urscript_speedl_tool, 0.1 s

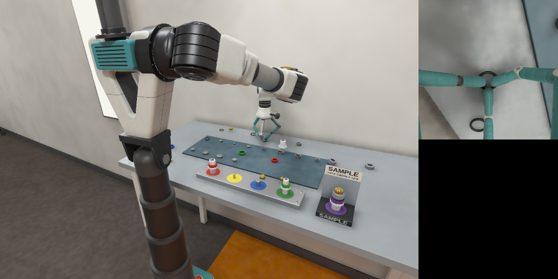R 250 572 1137, 0 100 0, -100 0 -10, 9, tips 0 -11 167, 9 5 167, -10 6 167. Base. Camera 561, -3 42 91, 100 8 0

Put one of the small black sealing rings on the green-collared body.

speedl(in_tool([0.000, 0.000, 0.000, 0.00, 0.00, 0.00]), a=5)
rq_move(254)
set_thumb([0.000, 0.017, 0.000])
set_index([-0.012, -0.007, 0.000])
set_middle([0.012, -0.007, 0.000])
set_base([0.000, 0.000, 0.00])
